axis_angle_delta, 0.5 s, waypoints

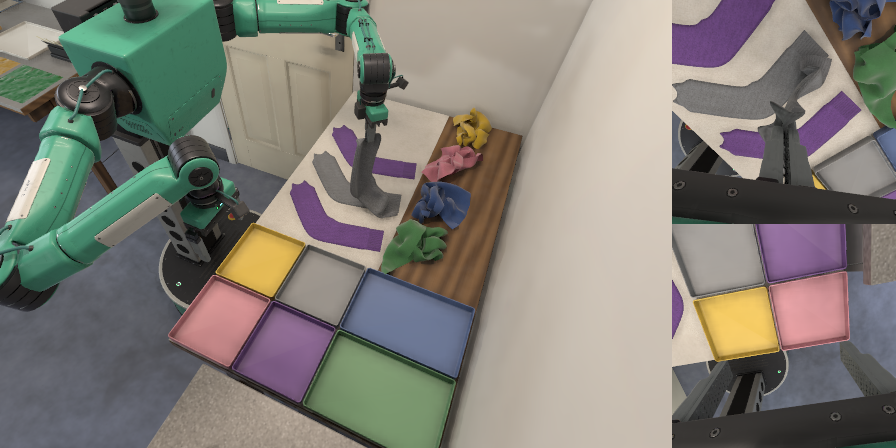R 464 -345 336, 0 0 -100, 0 -100 0, 110. L 606 155 275, 0 0 -100, 69 -73 0, 3. Base. Camera 894 -696 1013, -26 56 -79, 91 42 0

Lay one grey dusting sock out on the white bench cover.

right position: 0.0 0.1 0.0; rotation: -1.00 -0.03 -0.05 0.1
left position: -12.5 3.9 -12.9; rotation: 0.02 0.02 1.00 14.7; gripper: 0.1
base: 0.0 0.0 0.0
